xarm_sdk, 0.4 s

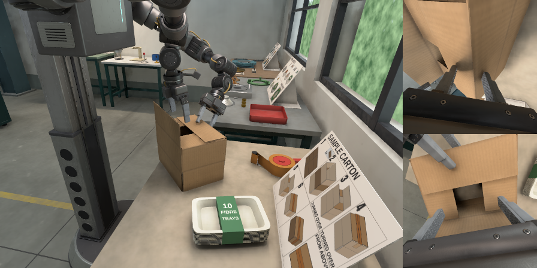R 398 -65 267, 11 10 -99, 66 -75 0, 110. L 476 29 192, -24 -72 -65, 77 27 -58, 52. Base. Camera 629 -845 589, -16 88 -45, 98 19 2
right.set_servo_cartesian([397.6, -64.5, 266.9, -180.0, -8.3, 41.4])
right.set_gripper_position(850)
left.set_servo_cartesian([476.4, 28.8, 192.1, -138.5, 29.1, 132.7])
left.set_gripper_position(401)
base.move(0.0, 0.0, 0.0)

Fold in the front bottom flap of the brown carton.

right.set_servo_cartesian([367.9, -86.7, 317.1, -180.0, -9.8, 40.2])
left.set_servo_cartesian([476.6, 29.5, 188.4, -139.2, 29.0, 132.4])
left.set_gripper_position(396)
